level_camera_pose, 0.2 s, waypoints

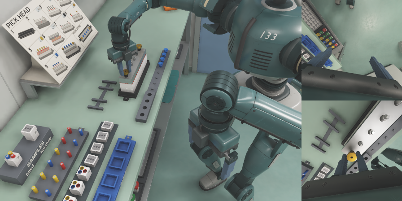R -145 703 889, 0 100 -1, 79 0 61, 26. L 108 557 368, 0 100 0, 51 0 -86, 110. Base. Camera 822, -4 70 71, 100 6 0
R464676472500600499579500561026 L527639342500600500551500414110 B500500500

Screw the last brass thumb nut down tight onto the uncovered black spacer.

R463676472501600499598499519015
